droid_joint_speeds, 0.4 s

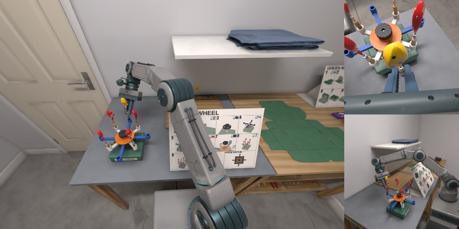R joints -22 46 13 58 21 99 -127, 500 358 169, -57 23 -79, 36 93 1, 10. Torso joints 460. Base. Camera 5 146 616, 72 -4 -69, -5 -100 0

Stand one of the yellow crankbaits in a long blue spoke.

[0.00, 0.01, 0.00, 0.03, 0.00, -0.03, 0.00, 0.94, 0.000, 0.000, 0.000, 0.000]
